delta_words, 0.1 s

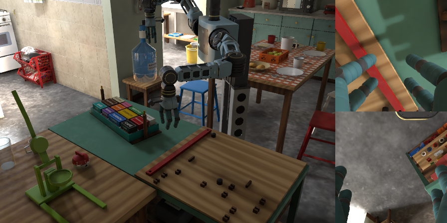R -117 474 1994, 0 100 0, 18 0 -98, 112, tips 19 -66 131, 19 66 131, -19 66 131, -19 -66 131. L -7 653 1187, -1 100 0, -37 0 93, 37, tips 19 27 131, 19 -27 131, -19 -27 131, -19 27 131. Base. Camera 779, -1 45 89, 100 2 0

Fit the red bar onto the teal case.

R right 0 tipaway 0 L right 33 down 11 near 30 ccw 17 open 1t500500500i500499500m500499500r500500500 B500500500
